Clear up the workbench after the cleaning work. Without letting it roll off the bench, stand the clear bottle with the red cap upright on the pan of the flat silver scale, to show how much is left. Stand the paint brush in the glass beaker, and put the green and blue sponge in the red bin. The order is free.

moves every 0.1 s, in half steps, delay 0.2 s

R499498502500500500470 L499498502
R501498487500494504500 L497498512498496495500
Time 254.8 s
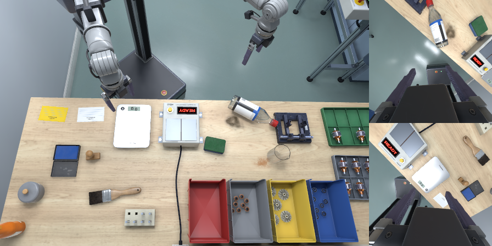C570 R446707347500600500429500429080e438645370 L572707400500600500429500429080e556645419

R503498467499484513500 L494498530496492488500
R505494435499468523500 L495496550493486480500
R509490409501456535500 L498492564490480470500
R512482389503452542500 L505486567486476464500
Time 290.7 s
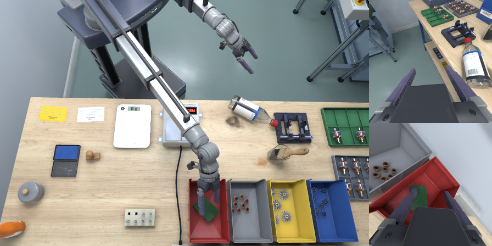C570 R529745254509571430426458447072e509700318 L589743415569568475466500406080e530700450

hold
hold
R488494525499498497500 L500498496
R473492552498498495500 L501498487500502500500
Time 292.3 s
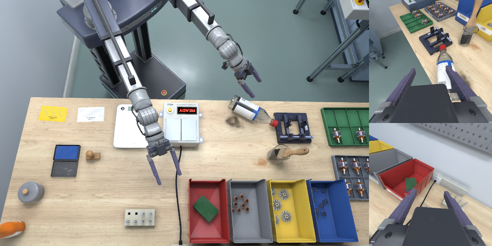C570 R483727274531543415409490461072e456700351 L587743378565569467454500411080e533700421

R400464453487516484500 L490496455
R415470464490514487500 L493498465499504502500
R438478477493512491500 L494498476
R457482485494508493500 L498498484
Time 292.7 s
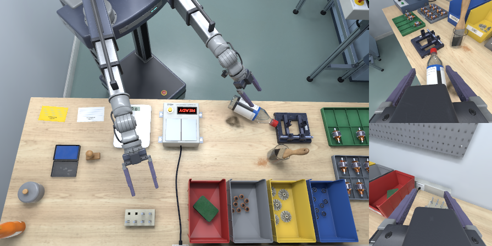C570 R464721265527533410404497471072e441700346 L586743369564569465452500412080e533700413

R477490493 L499496493500502500500
R490494498
hold
L501498503
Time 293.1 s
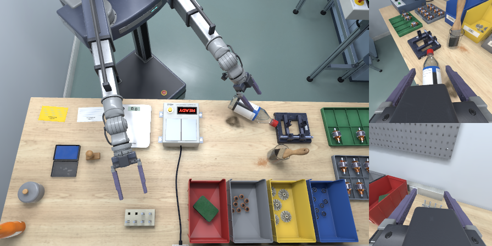C570 R460720263525531408404499473072e437700345 L585743367563569464451500413080e533700411

hold
R501498503
hold
R501508503e502512501 L499508502e500512500
R499524502e502528501 L499524502e500528500
R499542502e502540501 L500542500e501540498
R499550502e503548499 L502550501e503548499
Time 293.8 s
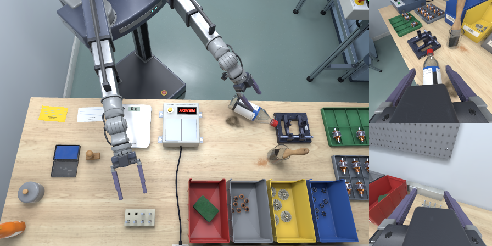C570 R460722263525531408404499473072e438702345 L585745367563569464451500413080e533702411

R501548503e503548499 L502550501e503548499
R502538501e502544501 L501540503e499544502
R500522500e502526501 L499522502e497526501
R499506502
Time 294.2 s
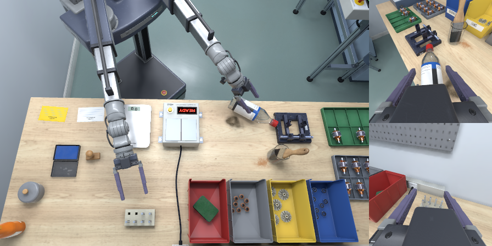C570 R460731263525531408404499473072e438712345 L586754367563569464451500413080e533712411

hold
hold
hold
L504518501506500511500
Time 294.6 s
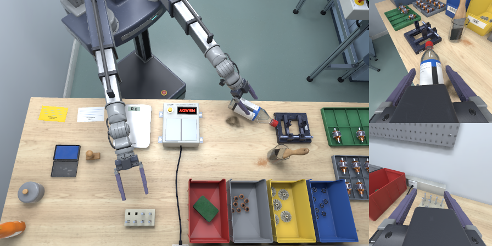C570 R460733263525531408404499473072e437713345 L585756367563569464451500413080e533713411

L504536500513500522500
L508550497517500533500
L505552498520500536500
L504550500519500538500
